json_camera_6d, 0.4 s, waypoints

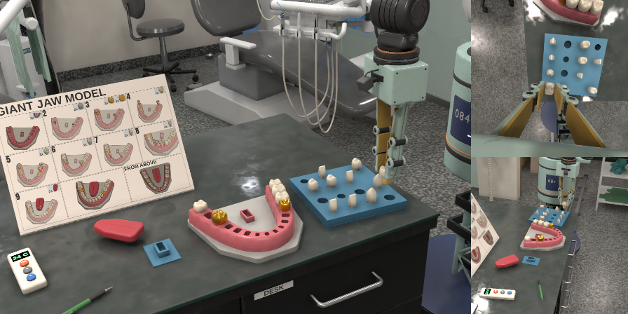R 338 17 1222, 5 90 44, -27 -41 87, 29. Base. Camera 689, -6 -89 -45
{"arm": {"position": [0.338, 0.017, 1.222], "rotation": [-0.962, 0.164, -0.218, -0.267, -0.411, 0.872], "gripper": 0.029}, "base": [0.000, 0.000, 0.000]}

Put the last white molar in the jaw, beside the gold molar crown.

{"arm": {"position": [0.185, 0.017, 1.191], "rotation": [-0.983, -0.022, 0.184, 0.174, -0.450, 0.876], "gripper": 0.000}, "base": [0.000, 0.000, 0.000]}
